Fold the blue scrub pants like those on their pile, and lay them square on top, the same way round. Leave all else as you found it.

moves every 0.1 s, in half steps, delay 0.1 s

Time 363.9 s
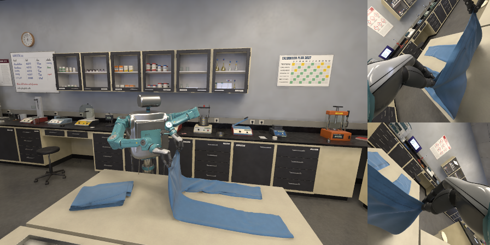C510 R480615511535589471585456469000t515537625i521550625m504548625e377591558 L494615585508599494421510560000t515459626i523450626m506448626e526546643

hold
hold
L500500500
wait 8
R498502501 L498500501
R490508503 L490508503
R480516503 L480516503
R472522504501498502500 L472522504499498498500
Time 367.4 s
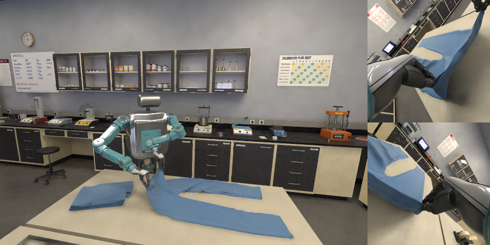C510 R441658519534592480588461473000t515537625i521550625m504548625e342602566 L454658593513599493417515553000t515459626i523450626m506448626e493591621

R471542505502498503500 L471544508e471560515
R472544507502498503500 L472542507500498500500e474558518
R475544507503496500500 L474542505500498500500e473554521
R475542504503496500500 L477542506500498500500e473552521
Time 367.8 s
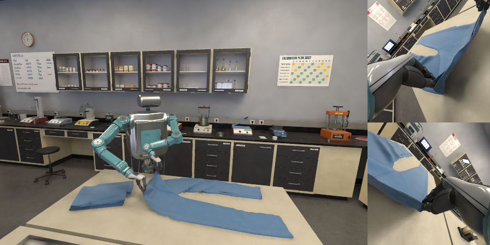C510 R435667521533593482589463474000t515537625i521550625m504548625e340605569 L448667595513599493415515551000t515459626i523450625m506448627e487603624

R478540505 L477540506498498501500e475548523
R478538505501498502500 L478538505498498501500e476546524
R480536503501498502500 L481536505500498500500e476542524
R482536504501498502500 L482536506500498500500e476540524
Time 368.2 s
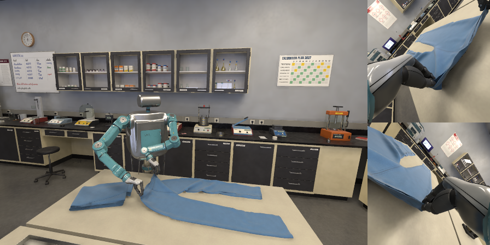C510 R430675522533593484590464475000t515537625i521550625m504548625e340610572 L444675595513599493415515550000t515459626i523450625m506448627e483610628

R485534504501498502500 L484534505e477536526
R487530503501498502500 L485530504498498501500e480534526
R487528503501498502500 L487528503e481530525
R488526501501498502500 L490526503500498500500e480526520
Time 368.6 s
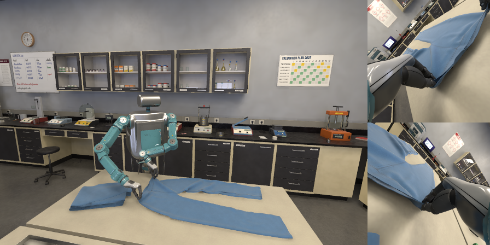C510 R427683522532593485591465476000t515537625i521550625m504548625e341616577 L440682596513599493414515548000t515459626i523450625m506448627e477620635

R491522502 L491520502e484518515
R494514502 L494512502e490510510
R497508502501500502500 Le497504502
hold
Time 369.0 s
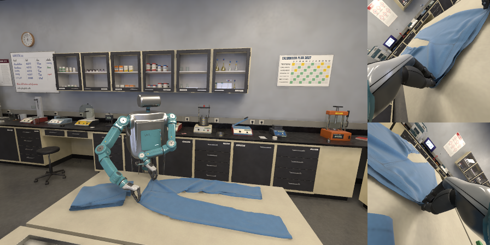C510 R425686523532594486591465477000t515537625i521550625m504548625e342618578 L439686597513599493413515548000t515459626i523450625m506448627e475622637

R500502500
L500502500
hold
Le497488487
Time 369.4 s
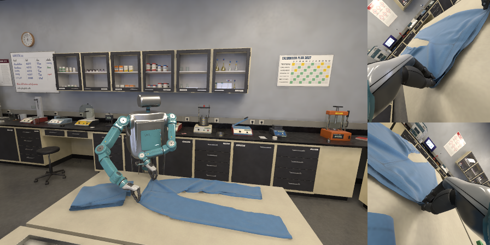C510 R425686523532594486591466477000t515537625i521550625m504548625e342618577 L439686597513599493413515548000t515459626i523450625m506448627e475622637

Le498478478
L497502500500498500500
L491502502499496498500
L487502506499496496500
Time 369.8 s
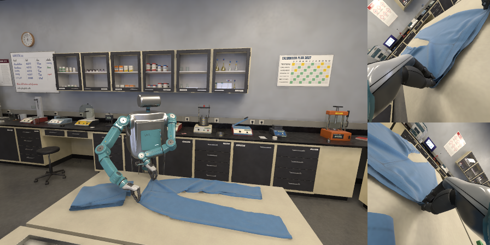C510 R425686523532594486591466477000t515537625i521550625m504548625e342618577 L438686597513599493413515547000t515459626i523450625m506448627e475619634

L484502505498496494500
L484502505498496497500
L485502507498496497500e476500499
L491502505
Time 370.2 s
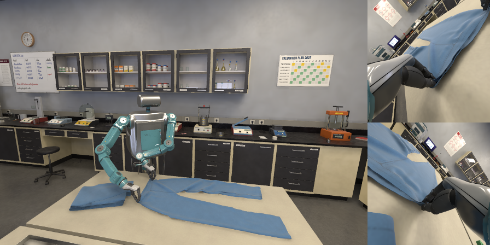C510 R425686523532594486591466477000t515537625i521550625m504548625e342618577 L435686598517598491412519543000t515459626i523450625m506448627e469620635

hold
L500500500500498500500
hold
hold
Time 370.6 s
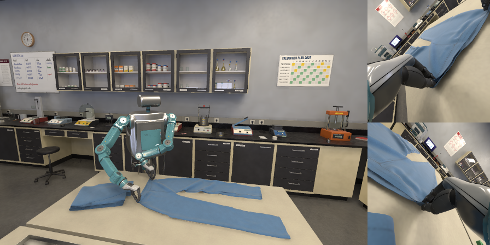C510 R425686523532594486591466477000t515537625i521550625m504548625e342618577 L435686598518598491412520542000t515459626i523450625m506448627e468620634

Rt504531486i498480490 Lt503467485
Rt503521491i499490495m500499498 L500502500t502477490i497511495m499506495e501506507
R497500500t501504497i500504499m500510500 Lt501496497i499496500m498497498e503510510
Rt500492499i500513500m500511500 L503502500t500508499i499494499m499491499
R497498500t500490500i500516501m501514501 Lt501510499i500490500m499491500e502508509
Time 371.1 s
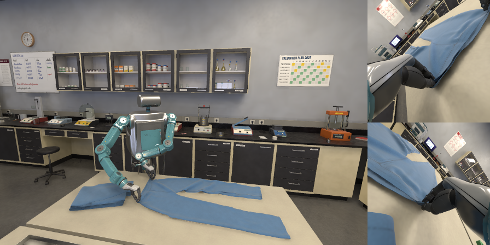C510 R425686523532594486591466477000t515538624i522552626m504551624e342617577 L434686598518598491412520542000t514459625i521448626m505446626e468621636

R497498500t500488501i499514500m501512501 L502498499t501511499i499489499
R496496501t500495501i500505500m500506501 L500496500501500502500t500506500i500492500m500497500e505510509
R496494501503502500500t500499500i500499499 L500494500502502503500t500504500i500498500m501500500e508508507
R496488498504502502500 L497490500502502503500m500501500e510500500
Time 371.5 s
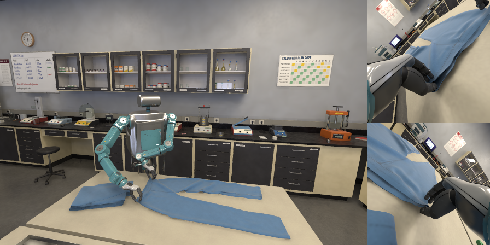C510 R424686523532594487591466477024t515528625i521567626m505566625e341617578 L435686598517598492412519542016t516468624i521437625m504438625e469623637

R497482500504502502500 L498482497501502504500e510490490
R496480501505502503500 L496478498502502506500t499501500e511480481
R496476501 L497478500t499499500e513472474
R493476501504502502500 L496478498504500505500t500498500e510472474
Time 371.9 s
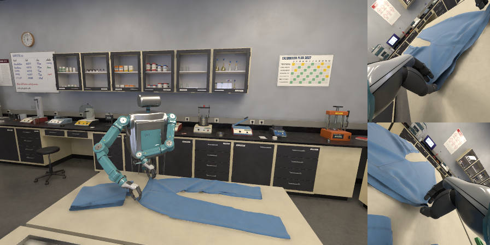C510 R423682523530595489591468474022t515529624i521565625m504565625e339614575 L434683598514599493412516544017t515470624i521438625m504438625e471621635

R493476501504504502500 L498476497504500505500e513476477
R491472502504508505500 L501476494502504506500e519484488
R492470503504512505500 L507478492502506506500e525492496
R491468507504514505500 L514480489505508506500e531498504
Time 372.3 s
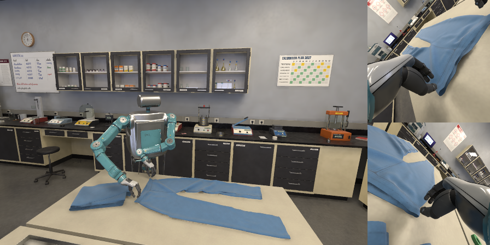C510 R422677523528596490591471470022t515529624i521565625m504565625e335607573 L433678598510599494412512546015t515468624i521438625m504439625e474616631

R489466511505514506500 L520480484505508506500e535502506
R487462516505516506500 L525478480505508506500e540504509
R487462516504518505500 L531478478503508508500e543502509
R483462514502518506500 L535478483503510508500e548488503
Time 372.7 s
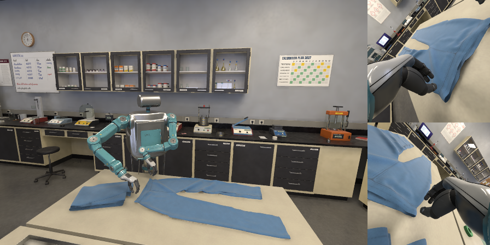C510 R419669526522597490588476459022t515529624i521565625m504565625e328598571 L438673594504600498414505552015t515468624i521438625m504439625e483616632

R480464513502518506500 L539478485503510508500e552478498
R477468516504518505500 L541480491504510505500e554476501
R474472518504518505500 L545480495501512502500
R469474519504520505500 L551480500500516500500
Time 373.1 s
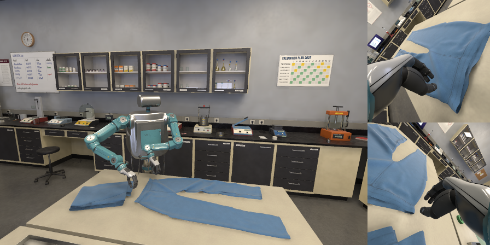C510 R415663529517598489583480449022t515529624i521565625m504565625e324597574 L445669591500600500418500557015t515468624i521438625m504439625e491613632

R465474520504520505500 L558480503500518500500
R459476522504520505500 L565480502500518500500
R454476526504520505500 L572480504500516500500
R450478527505520503500 L579480506500516500500e580462534
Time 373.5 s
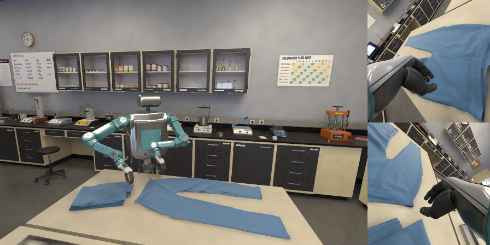C510 R407657533513599490576484437022t515529624i521565625m504565626e317594578 L457665592500600500426500567015t515468624i521438625m504439625e505608636

R447480529505520503500 L584482510500516500500e582456542
R442482530505520506500 L590482513502516499500e583454554
R442484530505518506500 L588482515502516499500e576464567
R462490520502512503500 L560488511500512500500e548482551
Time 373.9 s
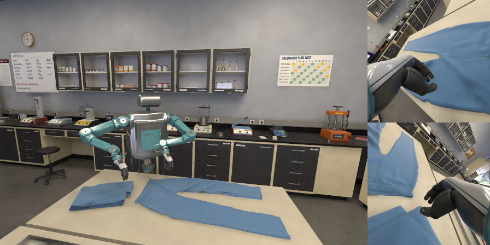C510 R396652539508599491566488426022t515529624i521565625m504565626e309585582 L474660593500600500434500575015t515468624i521438625m504439625e522599645

R486496508 L525494503
hold
hold
hold
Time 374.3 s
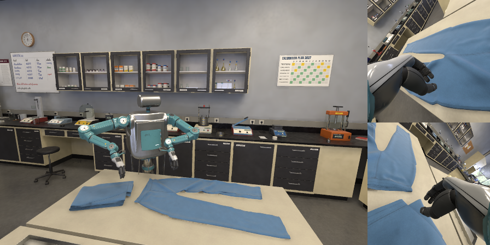C510 R391651542507599492562490422022t515529624i521565625m504565626e306581584 L482659595500600500438500579015t515468624i521438625m504439625e529597651

hold
hold
L500502500
L500504500
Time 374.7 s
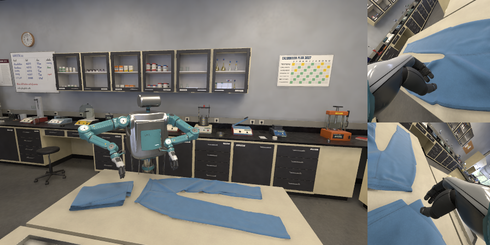C510 R391651542506599492562490422022t515529624i521565625m504565625e306581584 L482659595500600500438500578015t515468624i521438625m504439625e529597651

hold
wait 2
B500501499
B502505497
B505511493
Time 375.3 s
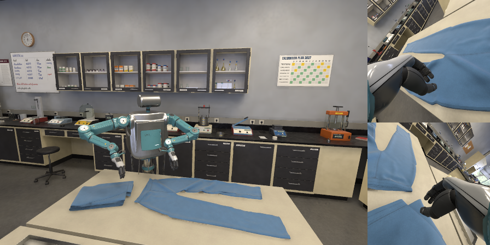C510 R391651542506599492562490422022t515529624i521565625m504565626e307581584 L482659595500600500438500579015t515468624i521438625m504439625e529597651

B507518488
L503500500 B510525484
B512530480
B514535476
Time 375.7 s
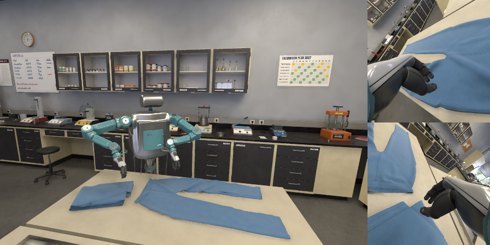C510 R394651543506599492559490420022t515529624i521565625m504565625e311581589 L487659593500600500441500581015t515468624i521438625m504439625e536597648

B516541473
B519546470
B521550467
B523553464
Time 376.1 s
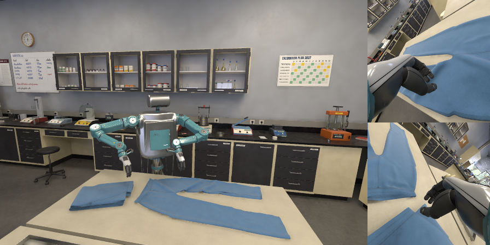C510 R403651548506599491552489415022t515529624i521565625m504565625e324581599 L500659590500600500448500585015t515468624i521438625m504439625e553597641

B524556462
B525559460
B526562459
B527564457
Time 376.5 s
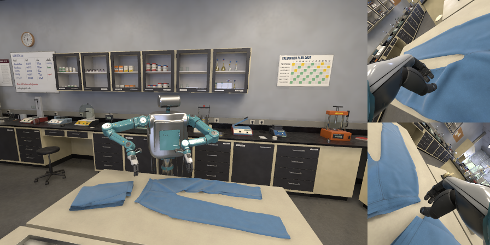C510 R418651553504599490541489409022t515529624i521565625m504565625e349581616 L519659582500600500459500591015t515468624i521438625m504439625e582597623

B528565456
B528566456
B528565457
B528564457
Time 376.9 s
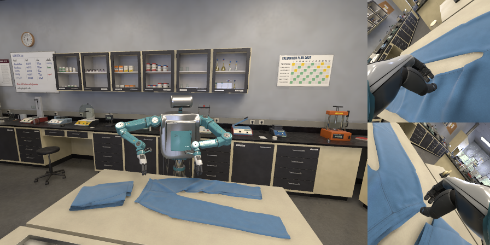C510 R431651555503599490530490405022t515529624i521565625m504565625e368581625 L536659572500600500470500596015t515468624i521438625m504439625e600597608

B527563457
B526562458
B525560460
B524557463
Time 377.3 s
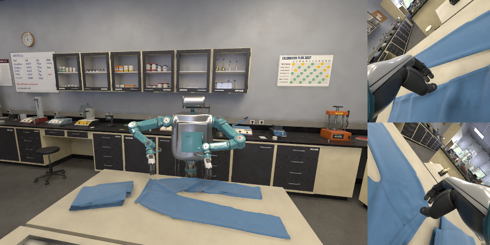C510 R447651557502599490517490402022t515529624i521565625m504565625e393581634 L552659559500600500483500599015t515468624i521438625m504439625e620597587

B522553465
B521548467
B519544470
B516540474
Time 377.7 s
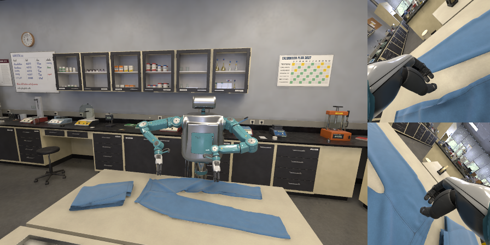C510 R461651556500599490505490401022t515529624i521565625m504565625e419581639 L566659545500600500495500600015t515468624i521438625m504439625e639597562

B514534477
B511529481
B509523485
B507517489
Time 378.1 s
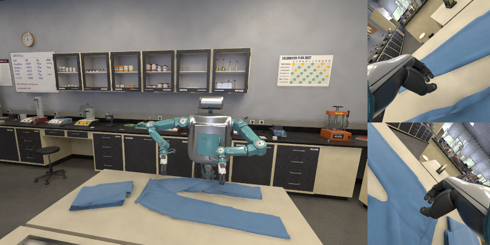C510 R469651554500599490498490401022t515529624i521565625m504565625e432581641 L574659537500600500502500600015t515468624i521438625m504439625e646597551

B504510493
B501504497
hold
hold
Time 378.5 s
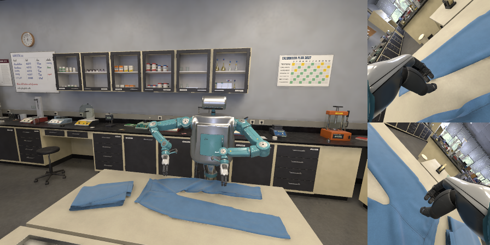C510 R471651554500599490496490401022t515529624i521565625m504565626e434581641 L575659535500600500504500600015t515468624i521438625m504439625e647597548

hold
hold
R500504500 L500504500e505522509
R500518500e500520500 L498516501e512574531
